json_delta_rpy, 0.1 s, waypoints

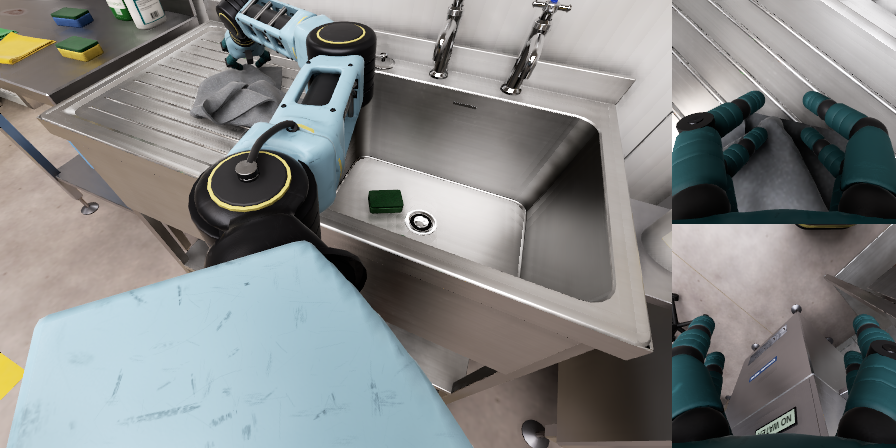R 418 -242 1033, 0 0 -100, 0 100 0, 112, tips 19 -66 131, 19 66 131, -19 66 131, -19 -66 131. L 137 912 932, 2 72 -69, 100 -2 0, 31, tips 19 23 131, 19 -24 131, -19 -23 131, -19 24 131. Camera 78 71 1300, 20 56 -80, 94 -34 0

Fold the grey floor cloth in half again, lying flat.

{"right": {"position": {"x": -0.1, "y": 0.6, "z": 0.1}, "thumb": {"thumb_x": 0.0, "thumb_y": 0.1, "thumb_z": 0.0}, "index": {"index_x": 0.0, "index_y": -0.1, "index_z": 0.1}, "middle": {"middle_x": 0.0, "middle_y": -0.1, "middle_z": 0.0}, "ring": {"ring_x": 0.0, "ring_y": 0.1, "ring_z": 0.0}}, "left": {"position": {"x": -5.0, "y": 0.4, "z": -0.5}, "rotation": {"roll": 0.0, "pitch": -0.1, "yaw": 0.0}, "grip": 0.19, "thumb": {"thumb_x": 0.0, "thumb_y": -5.0, "thumb_z": 0.0}, "index": {"index_x": 0.0, "index_y": 4.3, "index_z": 0.0}, "middle": {"middle_x": 0.0, "middle_y": 3.9, "middle_z": 0.1}, "ring": {"ring_x": 0.0, "ring_y": -4.1, "ring_z": 0.0}}}
